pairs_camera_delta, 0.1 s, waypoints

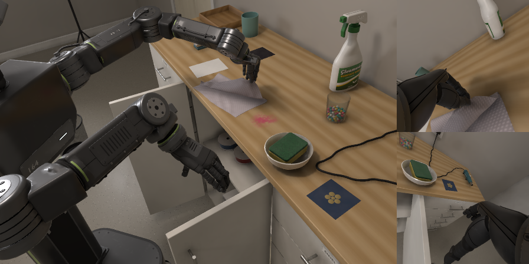R 15 102 732, 12 76 64, 93 14 -34, 81, tips 13 -10 103, 18 89 104, 3 90 105, -11 90 102, -24 88 86. L 190 -186 1130, 13 75 65, -62 58 -53, 0, tips 11 -32 106, 17 -43 106, 4 -42 106, -11 -38 103, -23 -40 92. Camera 1562, -13 -76 -64

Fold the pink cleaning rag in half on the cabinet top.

R: position x=+0 y=+1 z=+0 rotation rx=+0.1 ry=+0.1 rz=-0.1 | L: position x=-15 y=+12 z=-16 rotation rx=-0.1 ry=-0.3 rz=+0.0 thumb thumb_x=+3 thumb_y=-20 thumb_z=-7 index index_x=+0 index_y=+10 index_z=-4 middle middle_x=+0 middle_y=+5 middle_z=-3 ring ring_x=+0 ring_y=-1 ring_z=+0 little little_x=+0 little_y=+0 little_z=+0
